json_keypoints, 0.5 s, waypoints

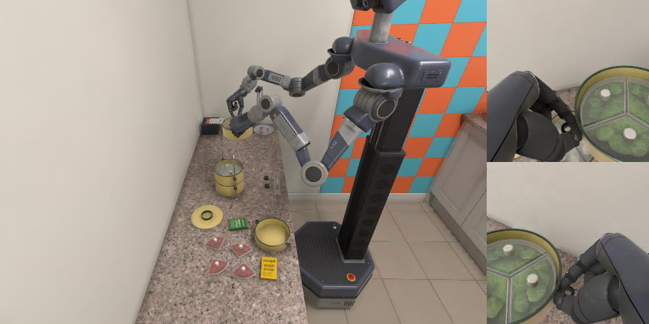R 565 -141 317, -5 47 -88, 99 14 1, 0, tips 16 36 124, 16 55 125, 7 45 63, -10 42 56, -22 42 51. L 542 18 316, 7 -46 -88, -99 -14 0, 0, tips 16 -37 124, 17 -57 125, 6 -45 63, -10 -43 56, -22 -42 51. Base. Camera 474 1012 872, 4 -81 -58, -100 -3 -3
{"right": {"points": [571.1, -197.7, 422.6, 554.7, -142.6, 316.8, 574.5, -139.9, 317.0], "thumb": [16.0, 35.9, 124.0], "index": [16.1, 55.5, 125.1], "middle": [6.6, 44.7, 62.7], "ring": [-10.0, 42.3, 56.0], "little": [-21.7, 42.0, 51.1]}, "left": {"points": [534.0, 73.4, 422.3, 532.3, 16.2, 316.3, 552.1, 19.0, 316.4], "thumb": [16.4, -37.2, 123.6], "index": [17.2, -57.0, 125.0], "middle": [6.5, -45.3, 63.1], "ring": [-10.3, -42.9, 56.0], "little": [-22.0, -42.2, 50.7]}, "base": [0.0, 0.0, 0.000]}

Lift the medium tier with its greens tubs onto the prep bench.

{"right": {"points": [505.2, -270.6, 425.3, 500.8, -213.4, 319.4, 520.7, -215.1, 319.6], "thumb": [16.7, 51.3, 118.8], "index": [19.0, 39.6, 118.6], "middle": [6.6, 44.6, 63.0], "ring": [-10.2, 42.6, 55.7], "little": [-21.2, 41.7, 51.4]}, "left": {"points": [527.4, 5.5, 425.5, 513.0, -50.0, 319.6, 532.9, -51.6, 319.6], "thumb": [16.0, -51.6, 118.8], "index": [18.2, -42.0, 119.1], "middle": [6.5, -45.4, 63.0], "ring": [-10.4, -43.2, 56.0], "little": [-21.5, -41.7, 51.0]}, "base": [0.1, 0.1, 0.000]}
